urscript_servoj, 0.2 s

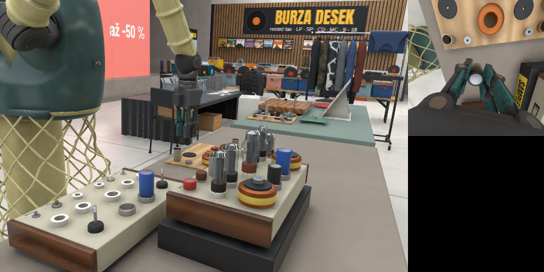R joints 132 14 23 121 -61 -30 6, 610 -115 150, 0 0 -100, 85 -53 0, 27. Torso joints 723. Base. Camera 941 -1129 409, -25 94 -25, 96 27 4
servoj([2.3097, 0.2404, 0.4030, 2.1124, -1.0683, -0.5188, 0.1116])
rq_move(194)
set_torso([0.723])
set_base([0.000, 0.000, 0.0000])

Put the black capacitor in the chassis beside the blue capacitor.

servoj([2.3416, 0.3255, 0.3438, 2.1297, -1.0866, -0.5390, 0.0355])
rq_move(254)
set_base([0.000, 0.000, 0.0001])
